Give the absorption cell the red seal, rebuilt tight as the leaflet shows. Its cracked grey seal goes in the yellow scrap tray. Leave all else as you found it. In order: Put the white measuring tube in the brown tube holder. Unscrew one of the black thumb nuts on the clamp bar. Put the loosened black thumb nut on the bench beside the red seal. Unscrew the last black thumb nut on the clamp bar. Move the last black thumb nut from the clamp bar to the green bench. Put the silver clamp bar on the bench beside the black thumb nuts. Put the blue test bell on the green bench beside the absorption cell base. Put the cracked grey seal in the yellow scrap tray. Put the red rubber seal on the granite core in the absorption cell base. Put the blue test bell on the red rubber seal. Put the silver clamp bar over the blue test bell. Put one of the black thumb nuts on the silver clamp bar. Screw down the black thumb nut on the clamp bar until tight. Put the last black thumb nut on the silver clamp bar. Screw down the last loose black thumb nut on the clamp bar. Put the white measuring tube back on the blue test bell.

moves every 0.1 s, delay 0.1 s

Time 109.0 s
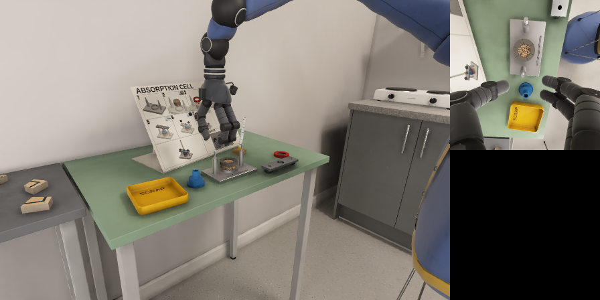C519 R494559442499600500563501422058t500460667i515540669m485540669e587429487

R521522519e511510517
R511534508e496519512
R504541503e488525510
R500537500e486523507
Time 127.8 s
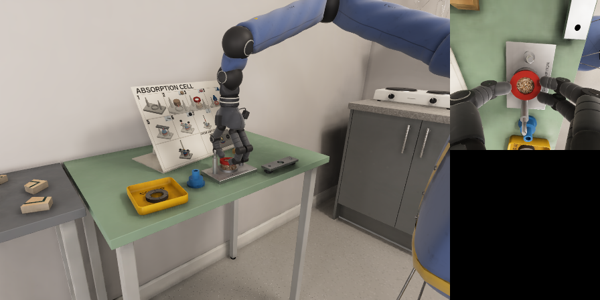C519 R504580452500600500562500422048t500464662i515536664m485534661e590454506

Rt500494508i500504507m500506509
Rt500493505i500504505m500505507
Rt500496502i500502501
Rt500499500
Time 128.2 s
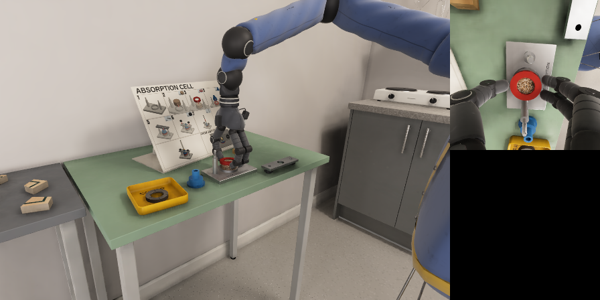C519 R504580452500600500562500422062t500457670i515541672m485541670e590455506

Rt500501499i500500499
R500496499i500501500
R500492499
R500483498
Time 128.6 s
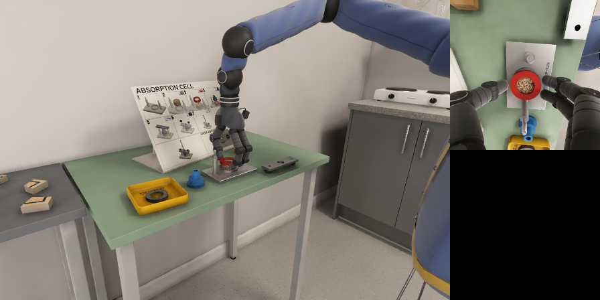C519 R504580452500600500562500422062t500457669i515541671m485542670e590454506

R500475498i500500499m500499499
R498467497t500505494i500491489m500491489
R497461496t500512490i500488490m500488490
R491466490i500489492m500489492e498482488
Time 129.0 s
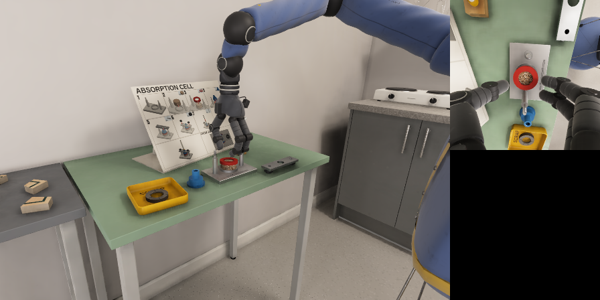C519 R503568452499600500562500422053t500460666i515536665m485536665e592450505

R482480480i500497498m500498498e484489482
R472491470t500503498i500496499m500496499e470497476
R465496464t500502499m500497500e463501472
R463499462t500495503i500496499m500496499e462504470
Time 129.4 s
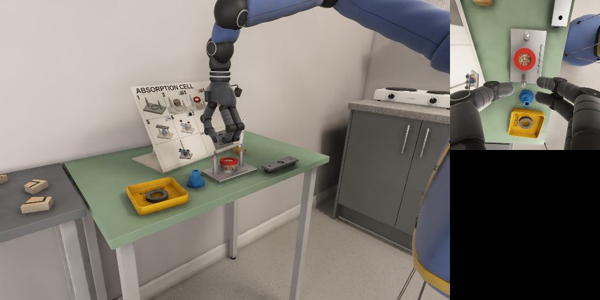C519 R496561445500600500563500422038t500469659i515529661m485530660e587444498

R464502462t500502500i500499500m500498500e462507469
R471513468e467513475
R479526478
R489534489
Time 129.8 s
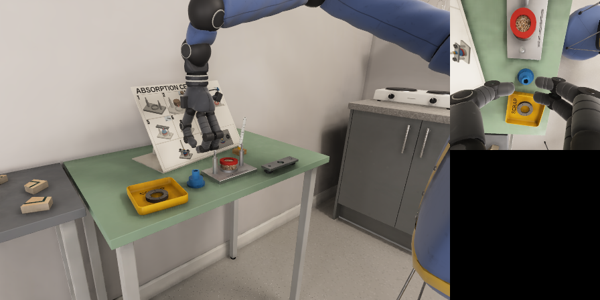C519 R481564430501600500562500422033t500471659i515527660m485526660e571446485

R496532496
R500522499
hold
R500500498
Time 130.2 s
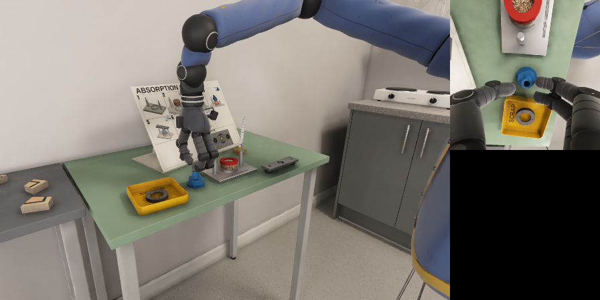C519 R479576428500600500562500422032t500472659i515527660m485526660e565454484

hold
hold
R500504499
R500511499
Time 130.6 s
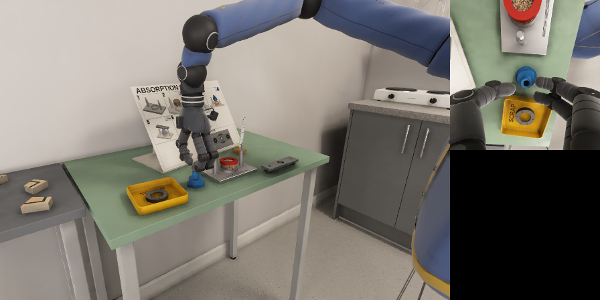C519 R479576428500600500562500422032t500472659i515527660m485526660e565454485

R500515499
R500514499i500499500m500499500
R500509498t500508500i500491500m500491500
R501504498t500511500i500488500m500489500
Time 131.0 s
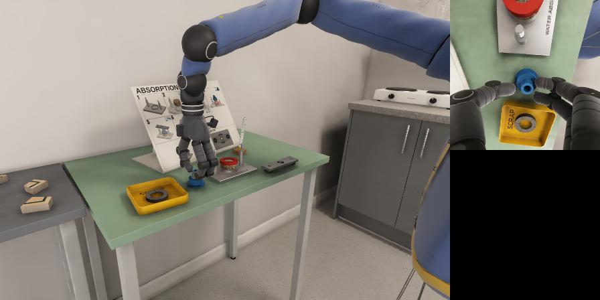C519 R479582428500600500562500422032t500472659i515526660m485526660e564458485

Rt500501500i500499500m500499500
R501500499t500505497i500496498m500496498
R500500499t500512492i500490494m500490494
Rt500521488i500482491m500482491
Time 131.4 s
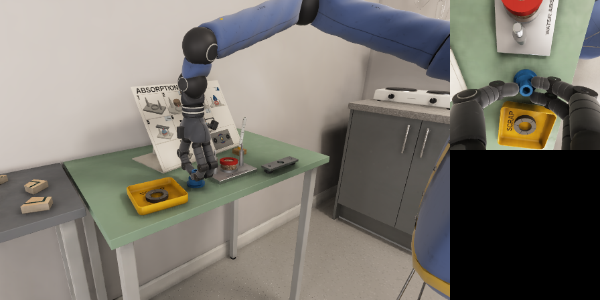C519 R479583428500600500562500422017t500479657i515519659m485519659e564459485

R500499499t500497502i500501501m500502501
Rt500504499i500495498m500496499
Rt500512494i500488494m500489495
R500492499t500518489i500484491m500485492e501494498
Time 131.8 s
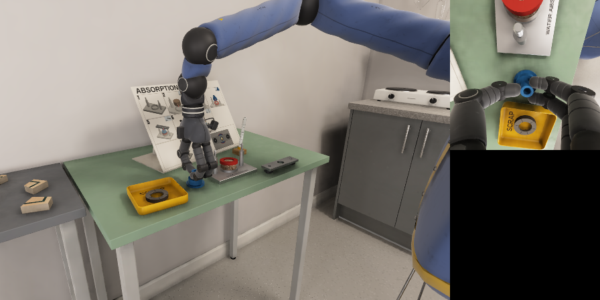C519 R479583428500600500562500422011t500482656i515516659m485516658e564459485

R500480499
R500464499t500517490i500483491m500484492
R500453499t500516491i500484492m500485493
R502448502t500515492i500485493m500486494
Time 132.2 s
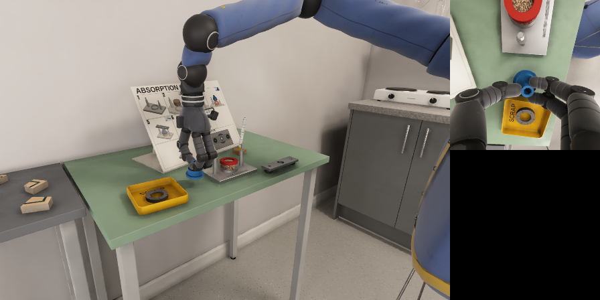C519 R479573428500600500562500422010t500483657i515516659m485515659e566454485

R507449507t500513493i500487493m500488494e518471499
R517460516t500511494i500488494m500490495e526465502
R528476525t500509496i500490495m500492496e533468510
R535489533t500507496i500492495m500493496e537482521
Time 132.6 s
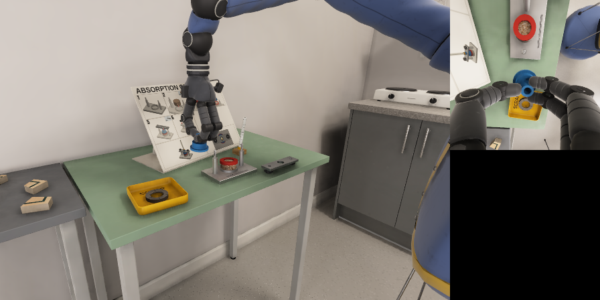C519 R483555433499600500563501422009t500483657i515516660m485515660e574441485

R539497537t500506497i500493496m500494497e539494530
R537502536t500505497m500495497e536501530
R533506530t500505498i500494497e530504526
R523517520e517511520
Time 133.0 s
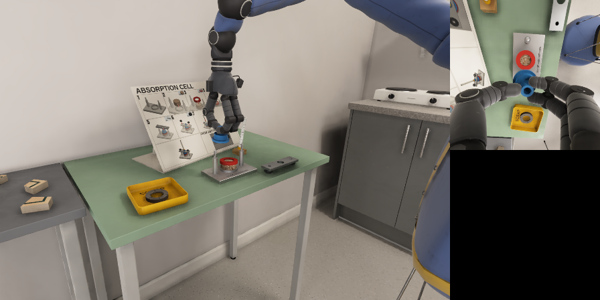C519 R499555448499600500562500422010t500483657i515516660m485515659e591435495

R513530509e502518514
R504536502e491522509
R501533499e490521507
R500520498e493514504
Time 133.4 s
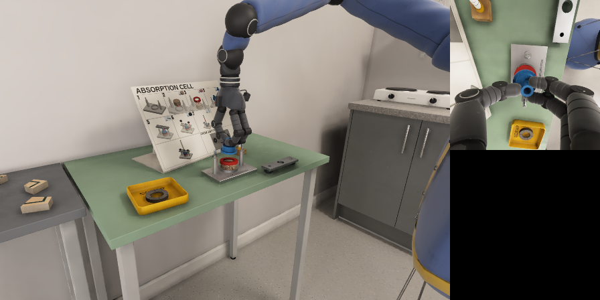C519 R504567452500600500563500422010t500483657i515516660m485515659e594441502

R501508498
hold
hold
R500499499
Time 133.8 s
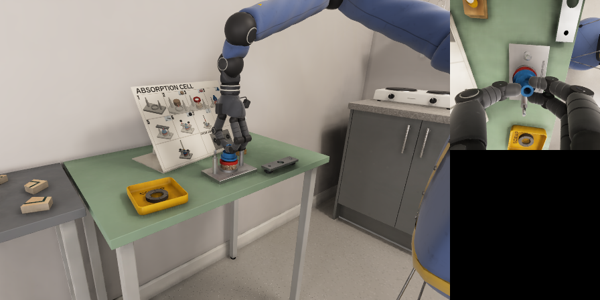C519 R504571452500600500562500422010t500483657i515516660m485515659e593444502

R500499499499500499500
R500499499498500498500
R499499499498500498500
R499499499497500498500
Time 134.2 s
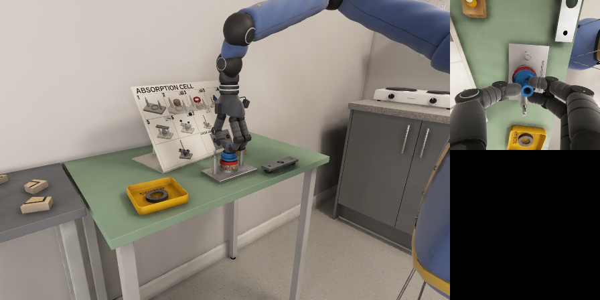C519 R504571452502600498562498422010t500483657i515516660m485515659e592445503

R500499499497500497500
R500499500497500497500
R500500499
R500501499
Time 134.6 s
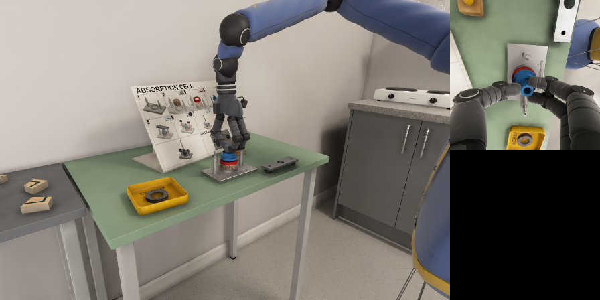C519 R504571452505600494562492422010t500483657i515516660m485515659e592446503

R500501499
R500501499
R500501499
R500501499
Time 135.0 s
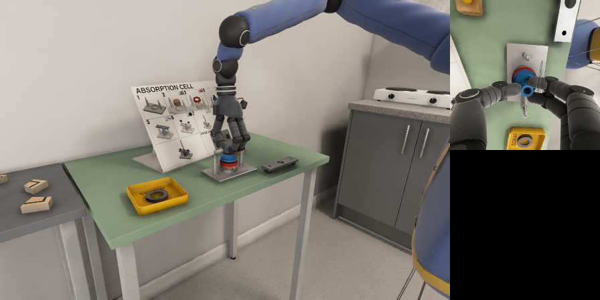C519 R504572452505600494562492422010t500483657i515516660m485515659e591447503

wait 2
R500499498
hold
R500500498
R500500498501500499500
R500501498
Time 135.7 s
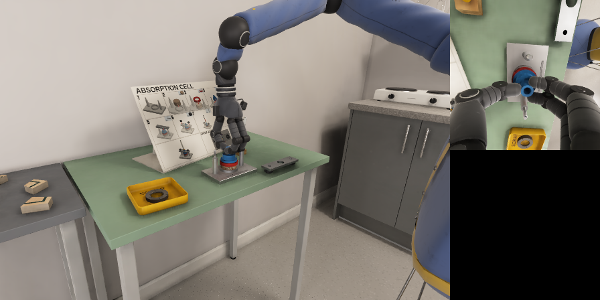C519 R504573452505600494562492422010t500483657i515516660m485515659e591447503

Ri500493496
hold
R500499499
hold
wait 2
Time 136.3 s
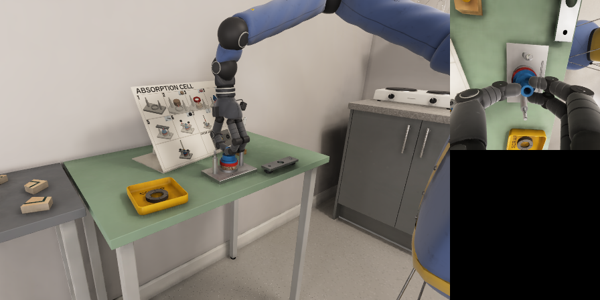C519 R504573452506600495562492422010t500483657i515516660m485515659e590447503

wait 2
Rt500503499i500496498m500497499
Rt500501500i500499500m500499500
R500498499t500498500i500502500m500502500
Rt500497500i500503500m500503500
Rt500496500i500504500m500504500
Rt500492500i500509500m500509500
Rt500492501i500509500m500509500
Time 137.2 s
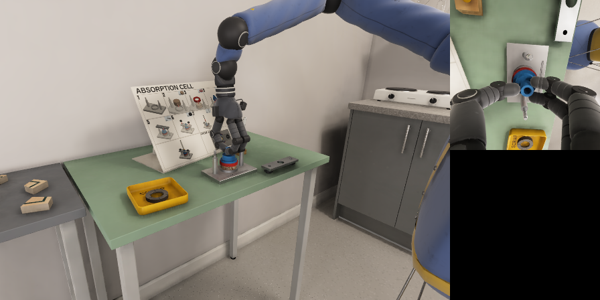C519 R503573452506600495562492422017t500479657i515519660m485519660e590447503

Ri500506500
Rm500503500
hold
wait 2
R500493499
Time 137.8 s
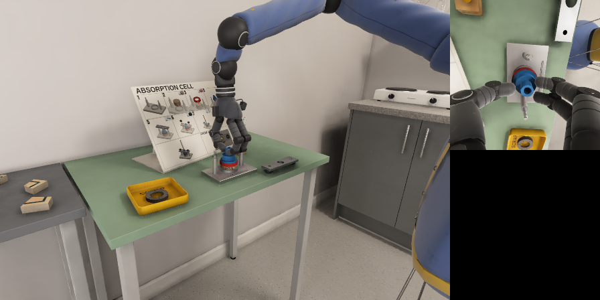C519 R503573452506600495562492422032t500472658i515526660m485526660e590447503

R499481499
R503472499
R512470499501500501500
R526478500t500493500i500508500m500508500
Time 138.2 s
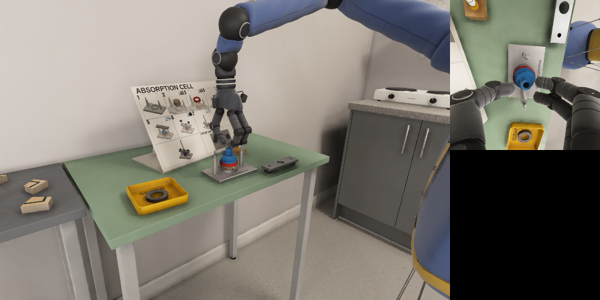C519 R504565452506600495562492422032t500472658i515526660m485526660e592444502

R541488502501500501500t500491502i500510502m500510502e535491516
R552497503501500501500e541495520
R557499503502500502500t500496502m500504502e545497522
R555504503e542502521
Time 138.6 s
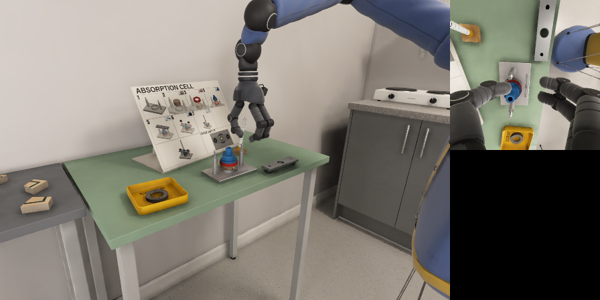C519 R519561453503600496562495422048t500464660i515535662m485535661e606439508

R550511502501500501500
R539523501501500500500
R524536500502500501500
R511542499e492524510
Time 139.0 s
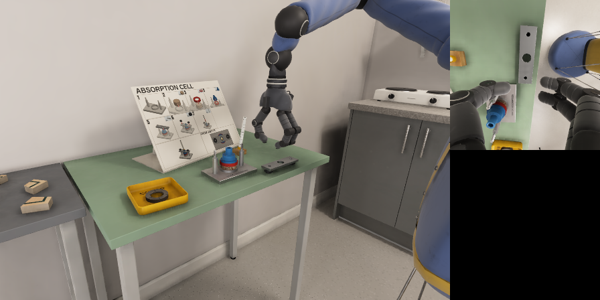C519 R541568455500600499562499422051t500463661i515536662m485536662e621442516

R503538499
R501525499
R501511498
hold
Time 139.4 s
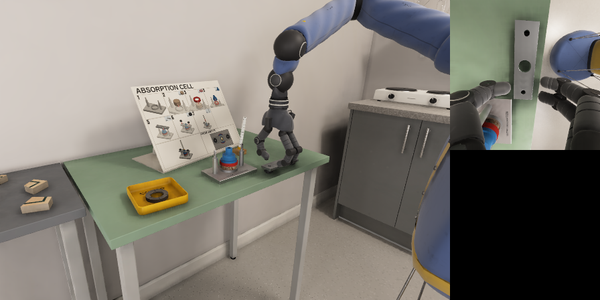C519 R542582455500600500562500422051t500463661i515536662m485536662e617450519

hold
hold
R499505500
R499511500
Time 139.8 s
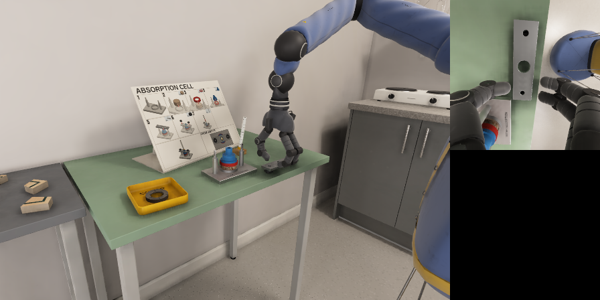C519 R542582455500600500562500422051t500463661i515536662m485536662e617451519

R499512500
R499510500t500505498i500496498m500496498
Rt500507498i500494499m500494499
R500502499t500506497i500495499m500496499
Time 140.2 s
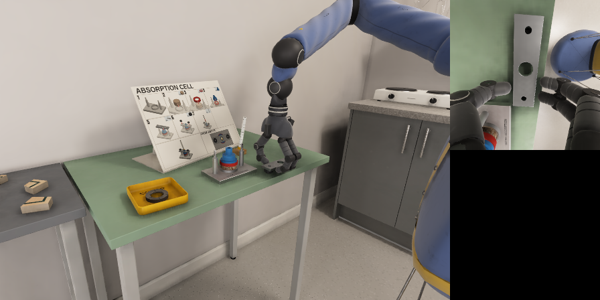C519 R542588455500600500562500422047t500465660i515534661m485534661e615454520

Rt500500499i500499499m500499499
Rt500505500i500494499m500494499
hold
hold
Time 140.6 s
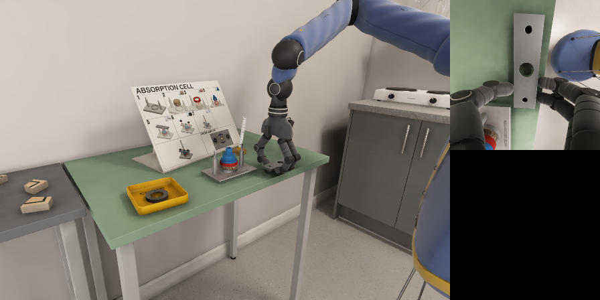C519 R542588455500600500562500422037t500470659i515529660m485530660e615455520

R500499499t500506497i500495498m500495498
Rt500515492i500488494m500488494
R500497499t500522487i500481490m500481490
R500486499i500482491e505491498
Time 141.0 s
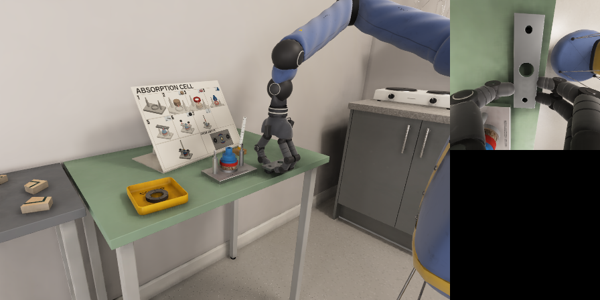C519 R542588456500600500562500422034t500472658i515528660m485528660e615455520

R500472498t500521489i500481492m500481492e510482496
R499457497e515474493
R496448497e516472491
R484453496e503475487
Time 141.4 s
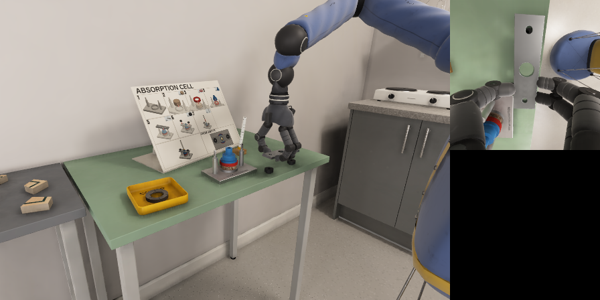C519 R541575455499600500562500422033t500472657i515528660m485528659e619448518

R470464494
R455481489
R446492486
R443498485e453501477
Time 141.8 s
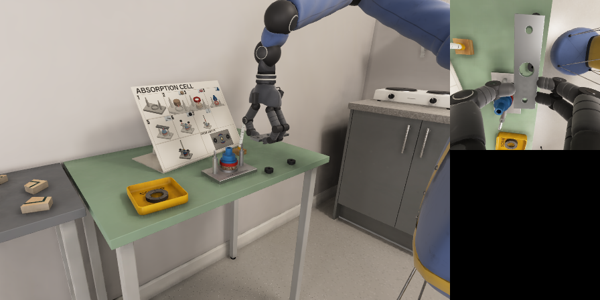C519 R527563452500600500562500422033t500472657i515528660m485528659e614440512

R445498486e455501475
R448498487e458503476
R453500488
R467506492
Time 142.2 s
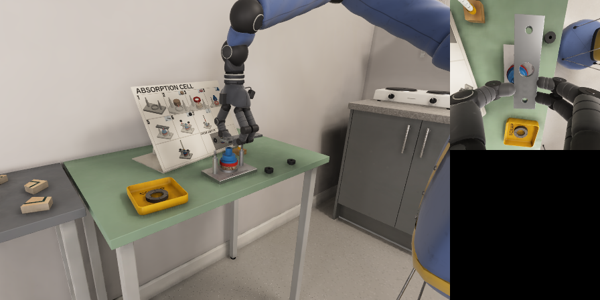C519 R505563447501600500562499422033t500472657i515528660m485528659e595440501

R480511495
R492509498
hold
hold
